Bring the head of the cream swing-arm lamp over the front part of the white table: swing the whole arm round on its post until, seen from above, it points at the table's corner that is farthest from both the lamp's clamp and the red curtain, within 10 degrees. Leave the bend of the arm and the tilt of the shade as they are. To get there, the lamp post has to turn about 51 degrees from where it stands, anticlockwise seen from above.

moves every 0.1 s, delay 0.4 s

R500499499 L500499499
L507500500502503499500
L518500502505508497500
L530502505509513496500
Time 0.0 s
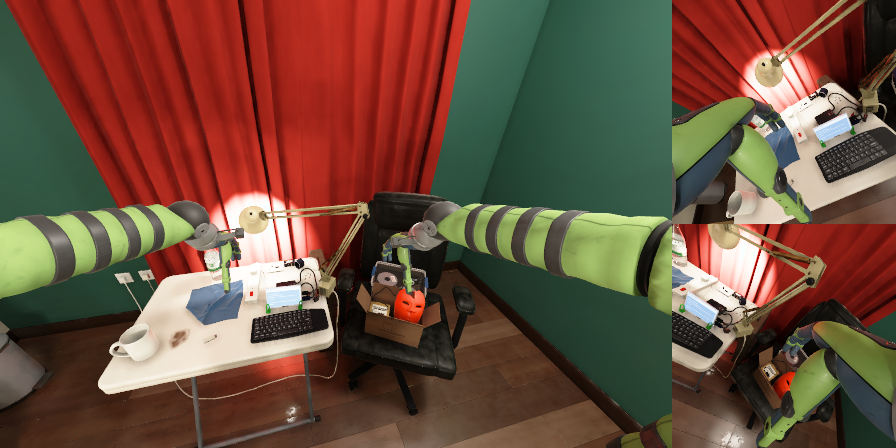C529 R543610373500600500481500598118t515472641i523610644m506610644e582532261 L425608377500600500520500402118t515527641i523390644m506390644e404533260

L538504507512516494500
L543506508514518494500
L544506509515519493500
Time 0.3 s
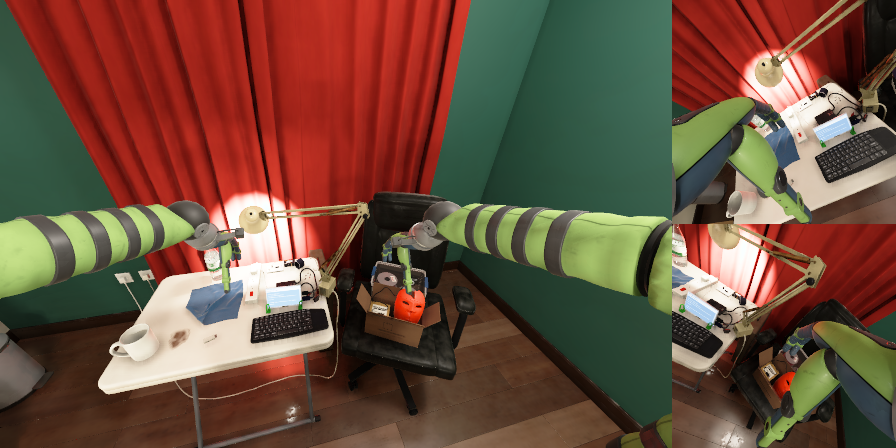C529 R543610373500600500481500598118t515472641i523610644m506610644e582532261 L425608377500600501519500402118t515527641i523390644m506390644e404533260

L544506509516519493500
L544506508516519492500
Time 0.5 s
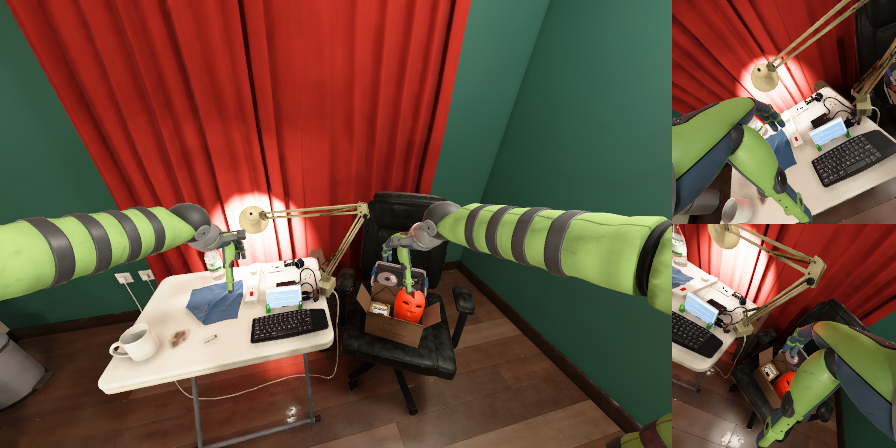C529 R543610373500600500481500598118t515472641i523610644m506610644e582532261 L429608378502600504514504401118t515527641i523390644m506390644e404533259

L544506508517518492500
L543507509517518492500
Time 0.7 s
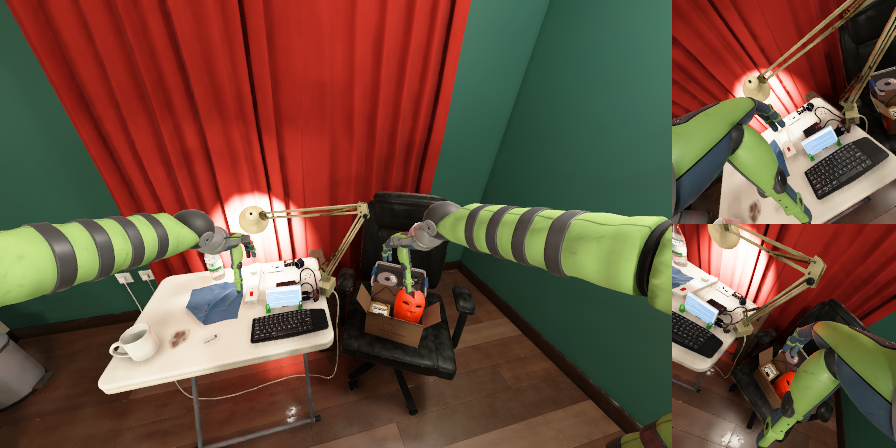C529 R543610373500600500481500598118t515472641i523610644m506610644e582532262 L435609379506599510505510401118t515527641i523390644m506390644e404533259

L542507510518518492500
L541507510518517492500
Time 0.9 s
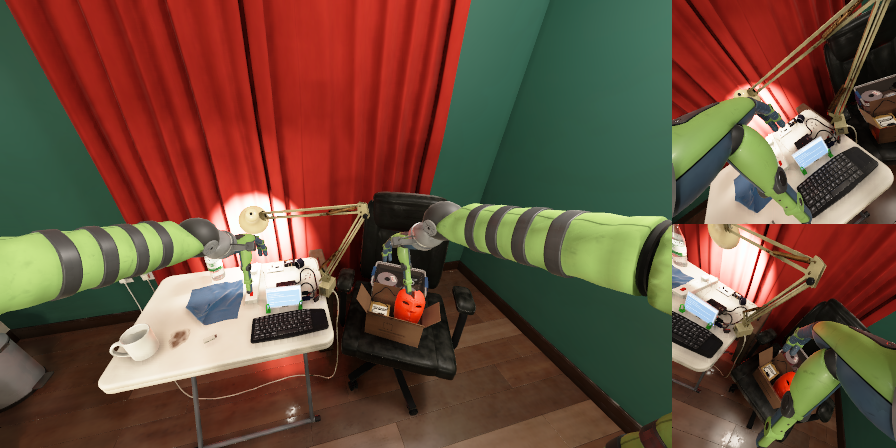C529 R543610373500600500481500598118t515472641i523610644m506610644e582532262 L442610381511598517495518402118t515527641i523390644m506390644e404533259

L540505511518516492500
L539506512519515492500
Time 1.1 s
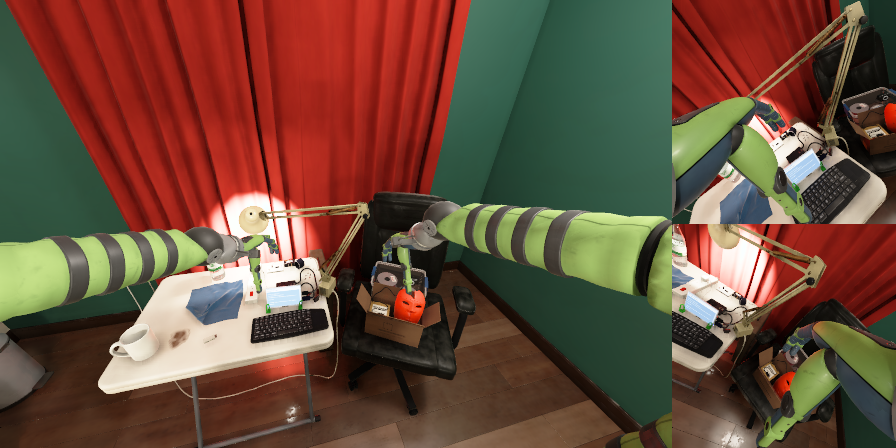C529 R543610373500600500481500598118t515472641i523610644m506610644e582532262 L450611383517596524486526405118t515527641i523390644m506390644e404534260

L539506513520514491500
L539507514521511491500
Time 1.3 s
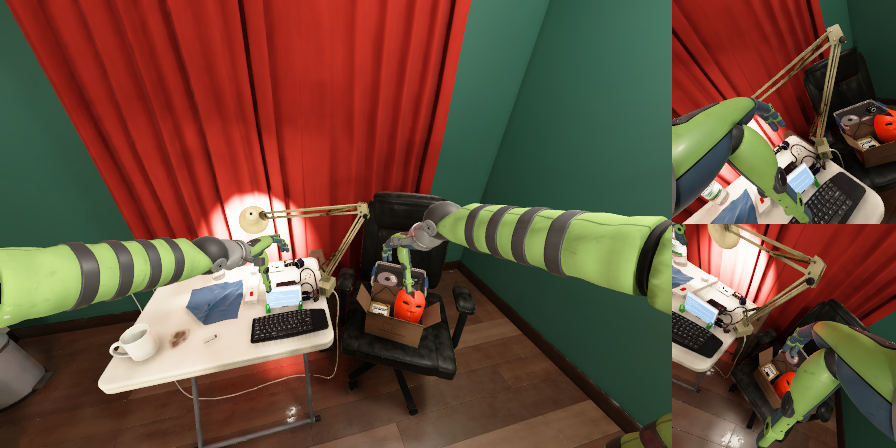C529 R543610373500600500481500598118t515472641i523610644m506610644e582532262 L456612385523592531479535409118t515527641i523390644m506390644e404534263

L540508514522508491500
L541508513523505492500
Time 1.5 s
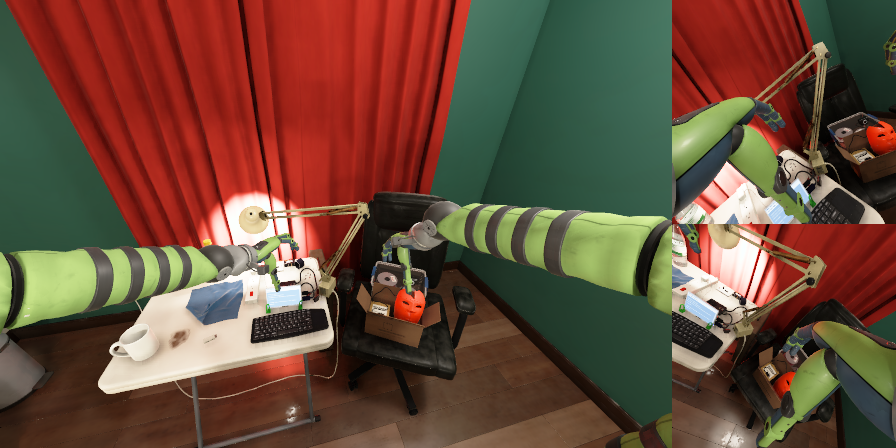C529 R543610373500600500481500598118t515472641i523610644m506610644e582532262 L463613387530588537473545415118t515528641i523390644m506390644e404535266

L540510513524501492500
L541511512525498492500
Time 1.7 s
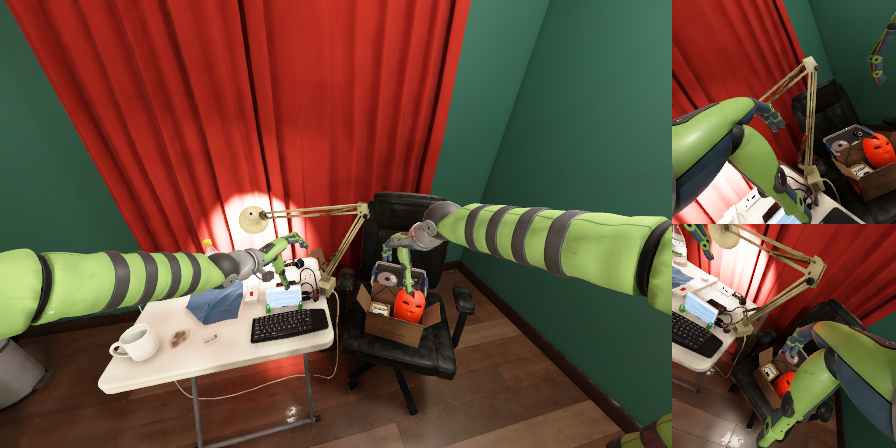C529 R543610373500600500481500598118t515472641i523610644m506610644e582532261 L469613389537583543468554422118t515528641i523390644m506390644e405536271

L541512513525495492500
L541512514524493493500
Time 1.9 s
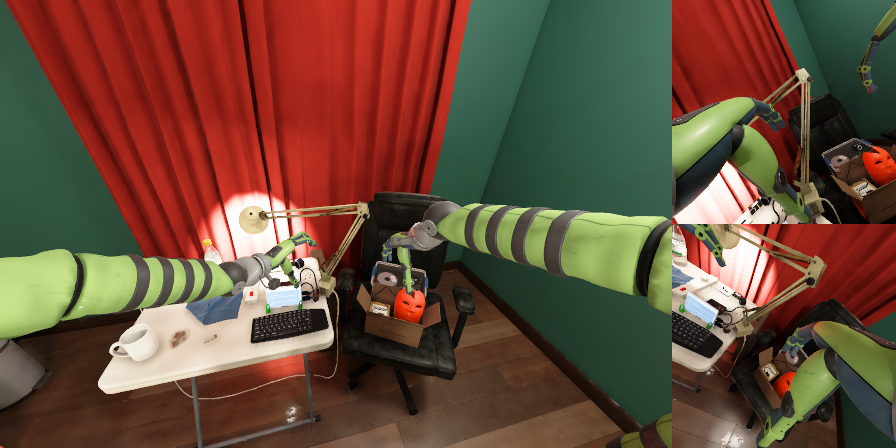C529 R543610373500600500481500598118t515472641i523610644m506610644e582532261 L476614391543575549467564430118t515528641i523390644m506390644e407538276

L543510518523491494500
L546509523521490494500
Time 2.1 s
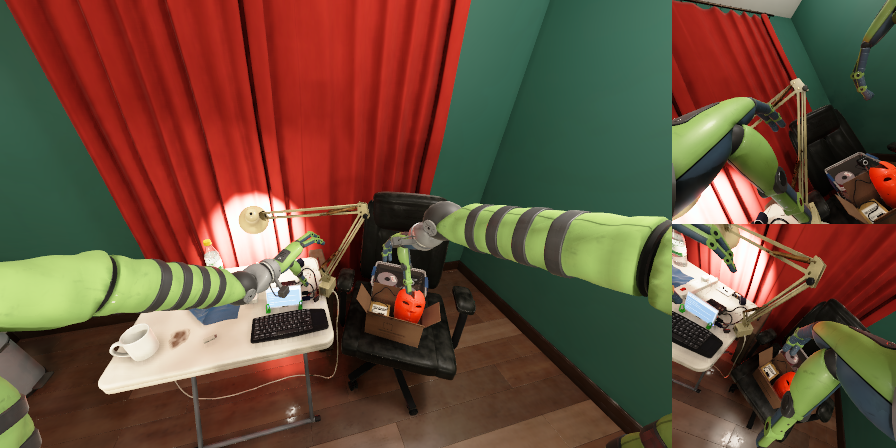C529 R543610373500600500481500598118t515472641i523610644m506610644e582532261 L483615394548567557469573440118t515528641i523390644m506390644e410540283

L545507527517490495500
L541506529513492497500
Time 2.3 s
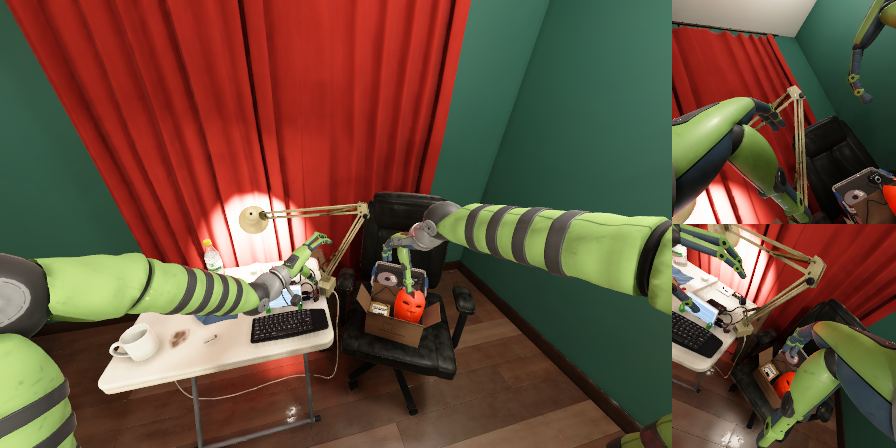C529 R543610373500600500481500598118t515472641i523610644m506610644e582532261 L489616396549557566474582449118t515528641i523390644m506390644e414543290

L532504528508494498500
L524502526e526519519
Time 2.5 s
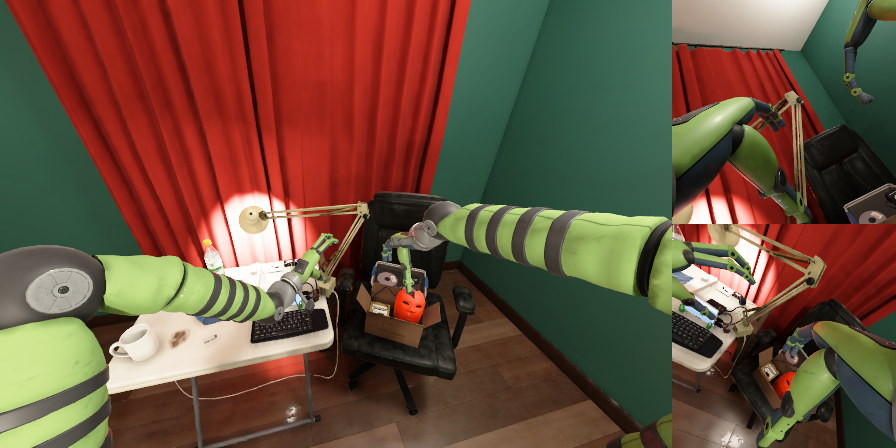C529 R543610373500600500481500598118t515472641i523610644m506610644e582532261 L495618399549546574479588458118t515528641i523390644m506390644e420547298

L516501520
hold
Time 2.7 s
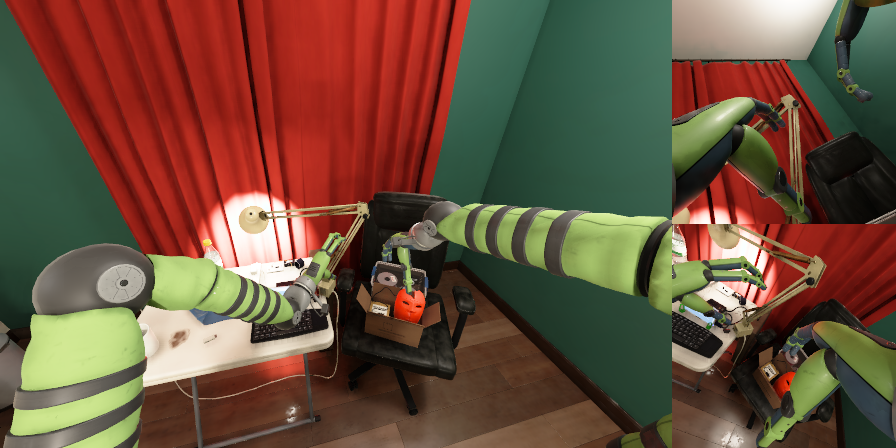C529 R543610373500600500481500598118t515472641i523610644m506610644e582532261 L503618403546537581483593467118t515528641i523390644m506390644e427552306

hold
hold
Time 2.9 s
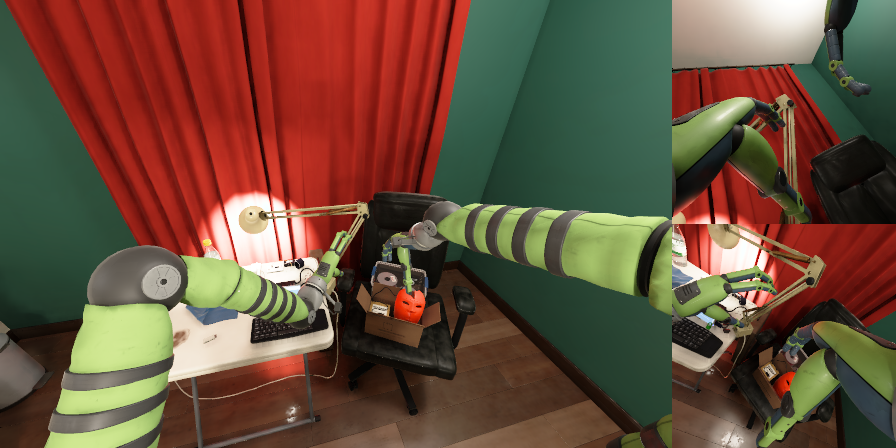C529 R543610373500600500481500598118t515472641i523610644m506610644e582532261 L508619408543532584486595471118t515528641i523390644m506390644e432557311

hold
hold
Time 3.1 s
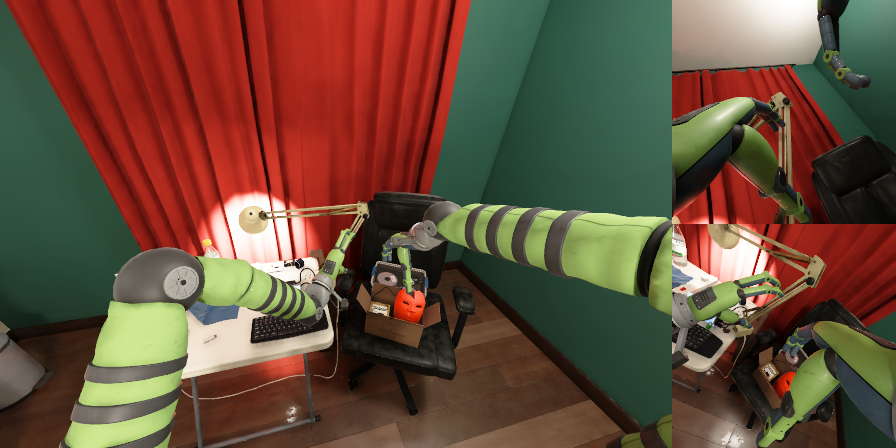C529 R543610373500600500481500598118t515472641i523610644m506610644e582532261 L511619412542531585487595472118t515528641i523390644m506390644e436559313

hold
L499498498
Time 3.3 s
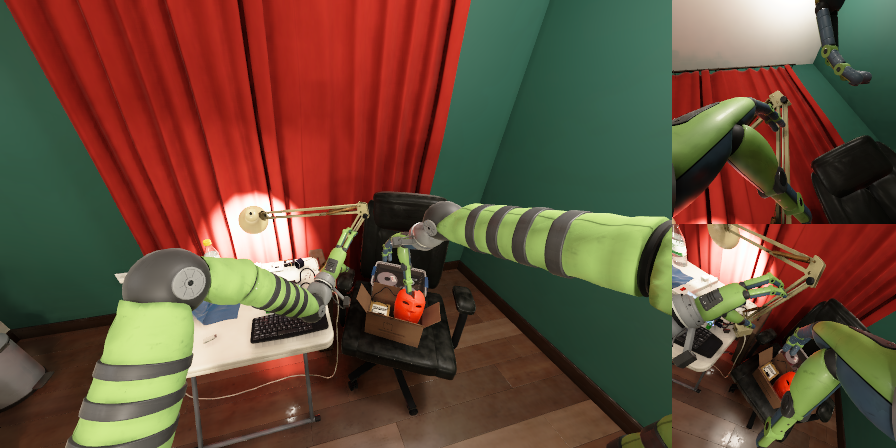C529 R543610373500600500481500598118t515472641i523610644m506610644e582532261 L512619413542531585487595472118t515528641i523390644m506390644e437560314

hold
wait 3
L500499502
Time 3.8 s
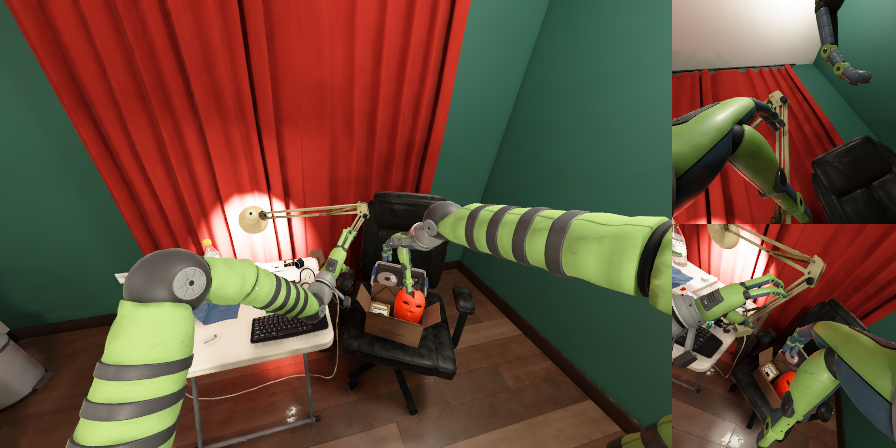C529 R543610373500600500481500598118t515472641i523610644m506610644e582532261 L512619413542531585487595472118t515528641i523390644m506390644e437560314

L501499505
L503499510
L505499514500499500500
L507498518500498500500
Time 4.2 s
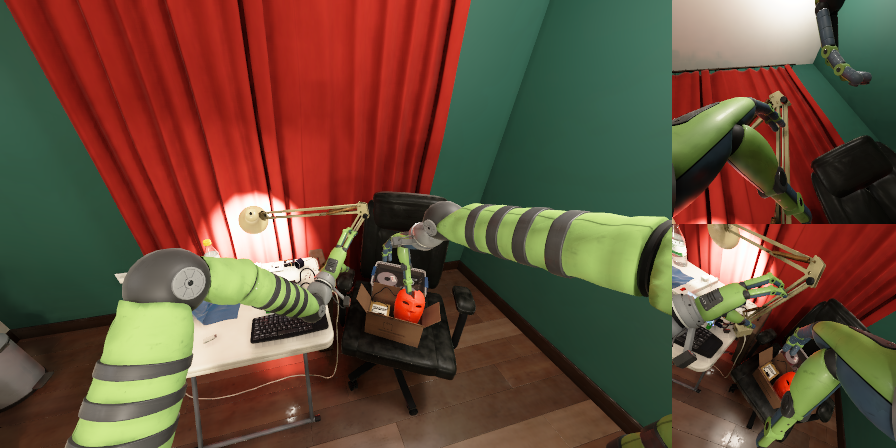C529 R543610373500600500481500598118t515472641i523610644m506610644e582532261 L512619413542531585487595472118t515528641i523390644m506390644e437559314

L509498520500497500500
L510498523501496500500
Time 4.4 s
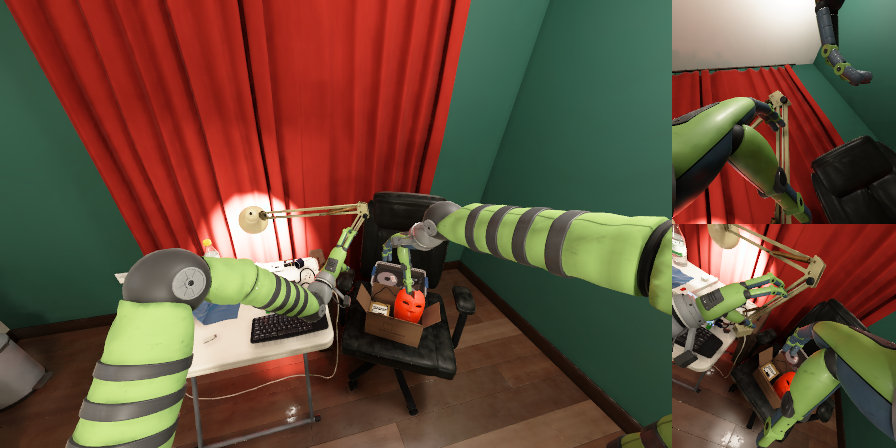C529 R543610373500600500481500598118t515472641i523610644m506610644e582532261 L512619414542531585487595472118t515528641i523390644m506390644e437560314

L510499527500496500500
L508499529500496500500
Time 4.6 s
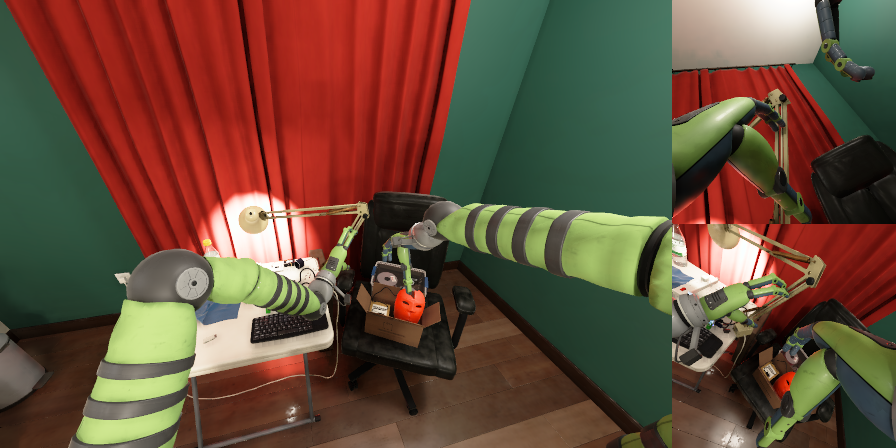C529 R543610373500600500481500598118t515472641i523610644m506610644e582532261 L513619416542531585487595472118t515528641i523390644m506390644e438561315

L506499529500496500500
L504499529500496500500
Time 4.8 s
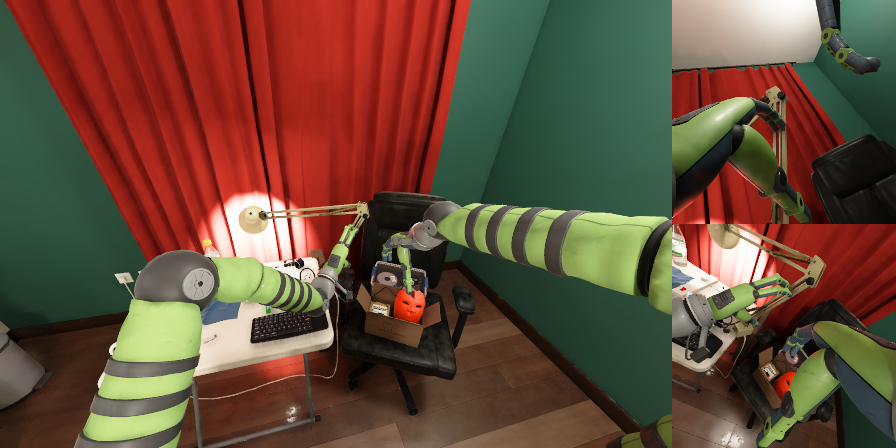C529 R543610373500600500481500598118t515472641i523610644m506610644e582532261 L514619419541531586487595472118t515528641i523390644m506390643e439562316

L502500529500495500500m500499500
L500499529500495500500
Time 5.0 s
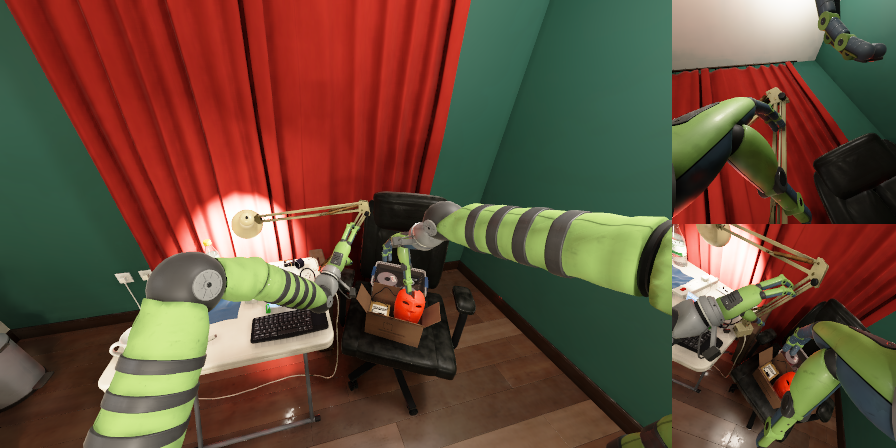C529 R543610373500600500481500598118t515472641i523610644m506610644e582532261 L516619423539530587488595472118t515528641i523390644m506390643e441564317

L498499528500496500500
L495499525500496500500m500499501
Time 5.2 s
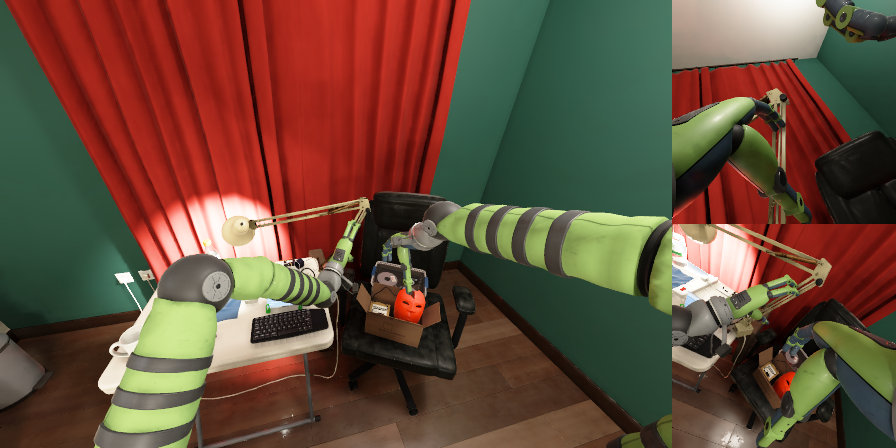C529 R543610373500600500481500598118t515472641i523610644m506610644e582532261 L517619427537530588488595472118t515528641i523390644m506390643e443566319

L493499522m499498501
L494499517500497500500
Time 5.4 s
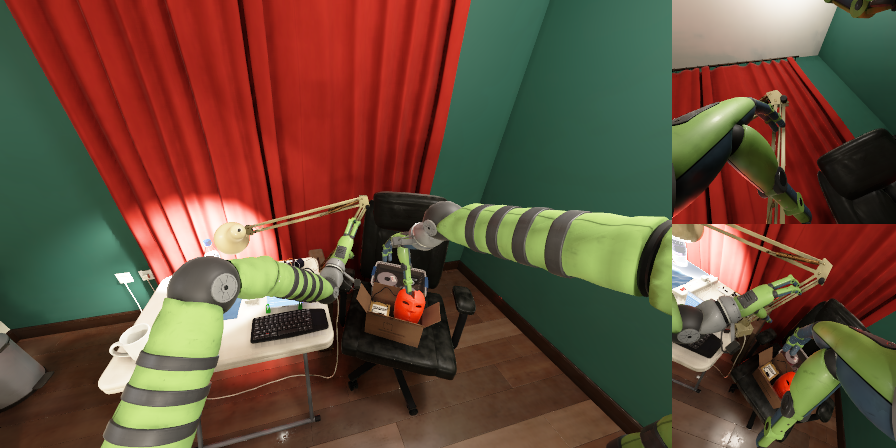C529 R543610373500600500481500598118t515472641i523610644m506610644e582532261 L518619432535530589489595472118t515528641i523390644m506390643e445569320

L495498512
L497498507
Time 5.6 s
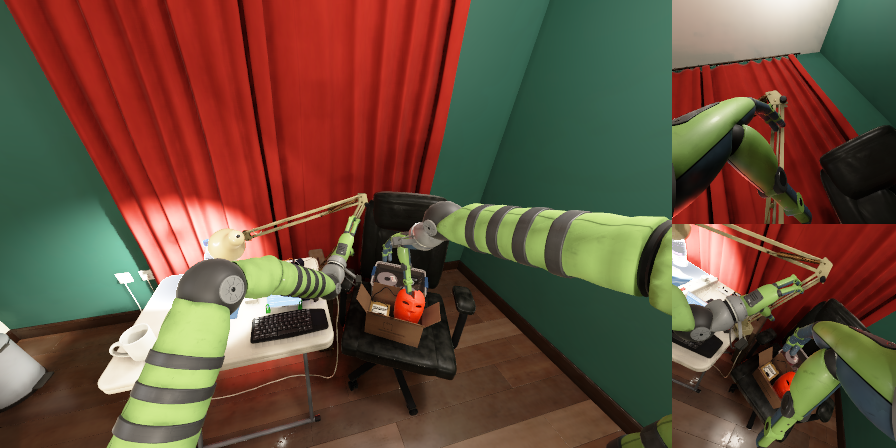C529 R543610373500600500481500598118t515472641i523610644m506610644e582532261 L518619437533530589490595471118t515528641i523390644m507390643e446571322

Lm499499499
hold
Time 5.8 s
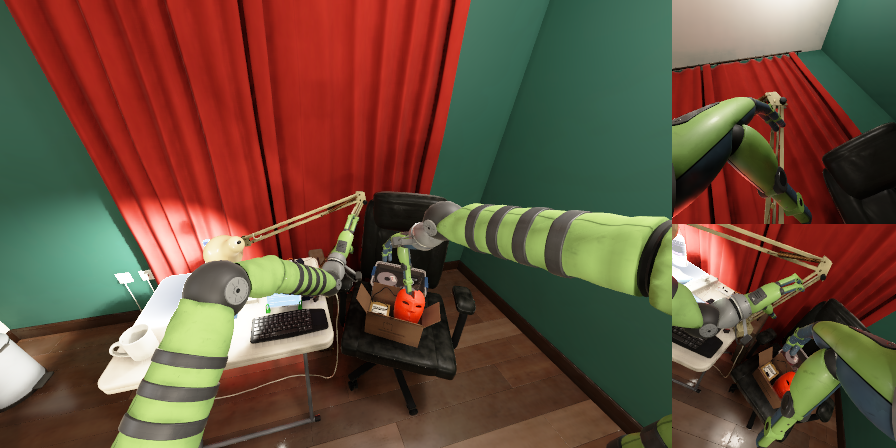C529 R542610373500600500481500598118t515472641i523610644m506610644e582532261 L517619440531530590490595471118t515528641i523390644m507390644e447573323

Lm498499499
hold
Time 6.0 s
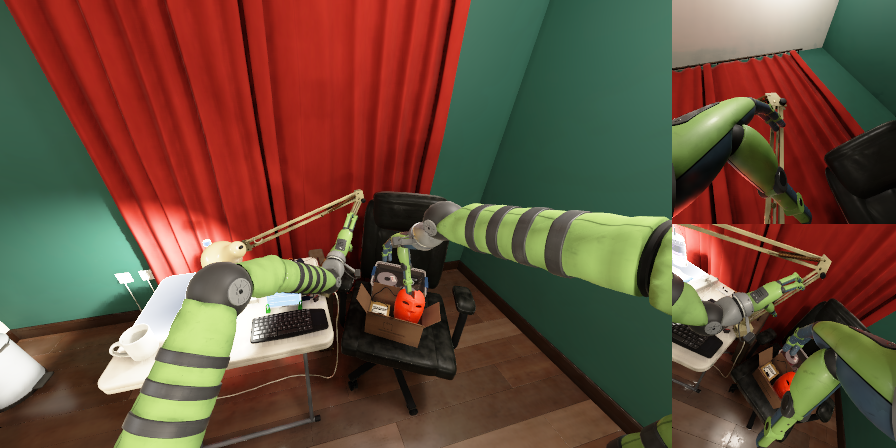C529 R542610373500600500481500598118t515472641i523610644m506610644e582532261 L516619443530530590490595471118t515528641i523390644m507389644e447574324

hold
L496498490
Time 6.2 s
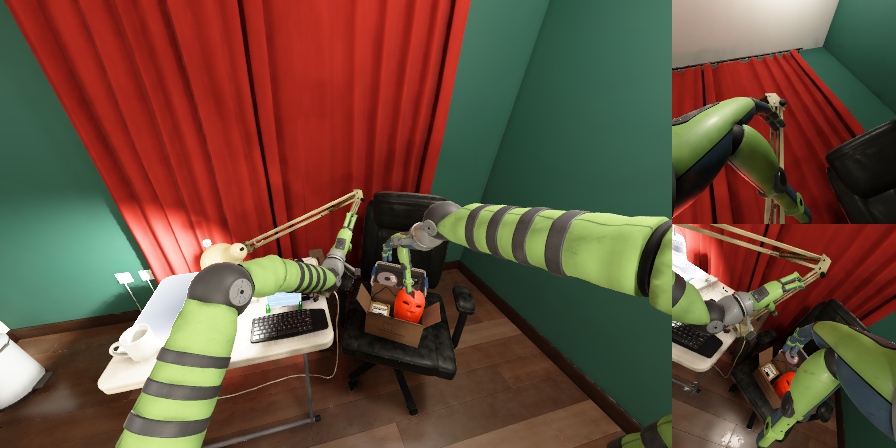C529 R542610373500600500481500598118t515472641i523610644m506610644e582532261 L516619444530530590490595471118t515528641i523390644m507390644e448575324

L493498479
L488498464
L486499453m501500500
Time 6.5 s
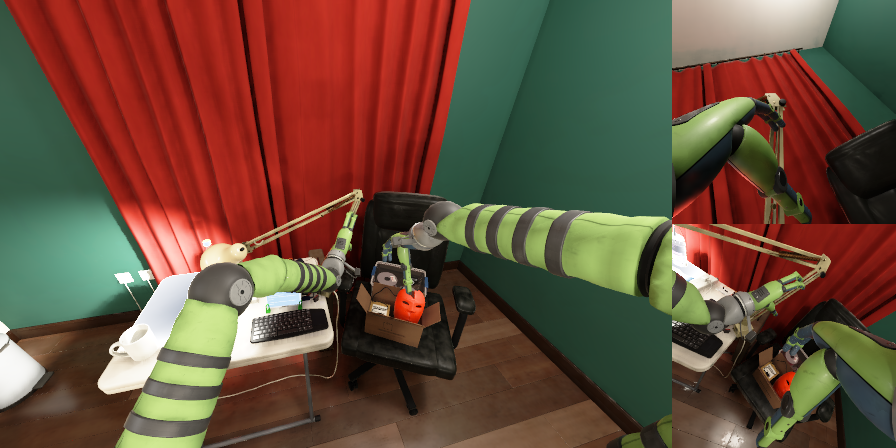C529 R542610373500600500481500598118t515472641i523610644m506610644e582532261 L516619444530530590490595471118t515528641i523390644m506390643e448575324

L484499445
L482499441
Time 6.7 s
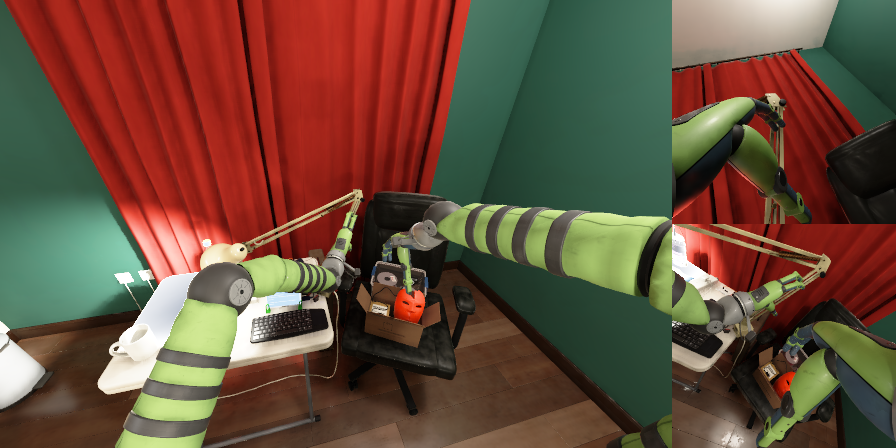C529 R542610373500600500481500598118t515472641i523610644m506610644e582532261 L516619443530530591490595471118t515528641i523390644m506389643e447575324

L482498442
L483498447m500501500
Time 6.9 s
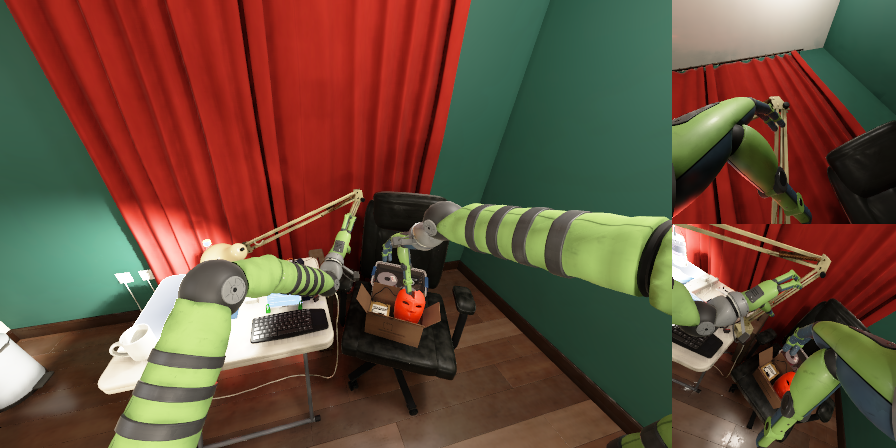C529 R542610373500600500481500598118t515472641i523610644m506610644e582532261 L514619438530530591490595471118t515528641i523390644m505389643e446572322

L486499456
L490500466
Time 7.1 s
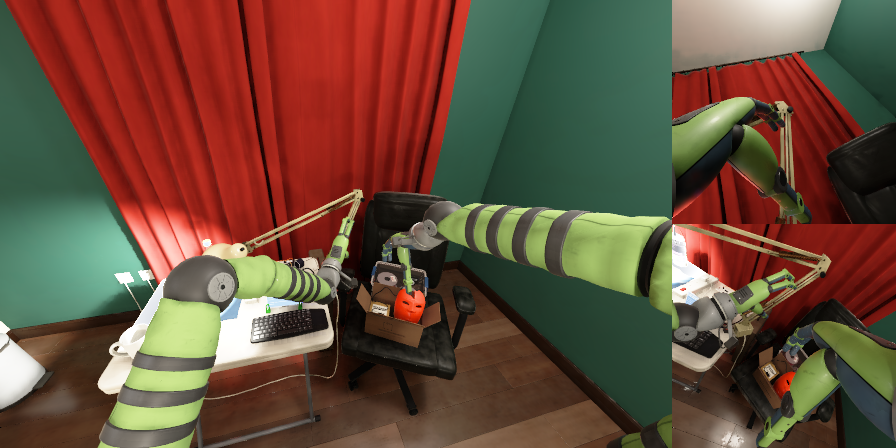C529 R543610373500600500481500598118t515472641i523610644m506610644e582532261 L512619430530530591491595471118t515528641i523390644m506389643e443567319

L494500478
hold
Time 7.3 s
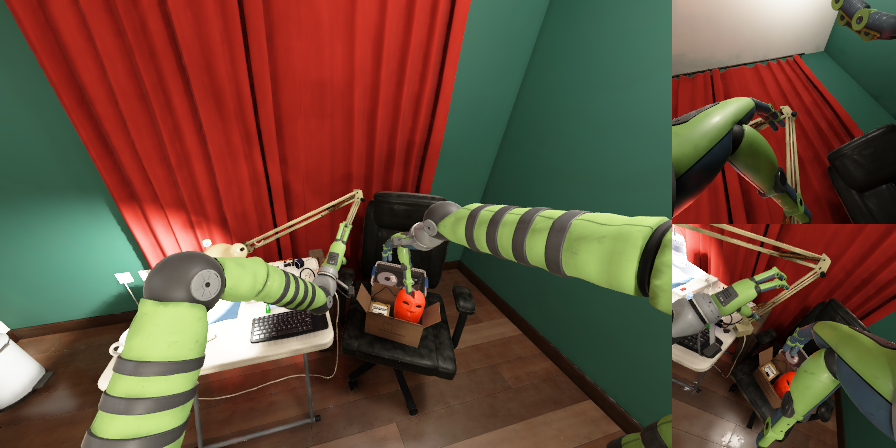C529 R543610373500600500481500598118t515472641i523610644m506610644e582532261 L509619421530530591491595471118t515528641i523390644m506389643e441563316

hold
hold
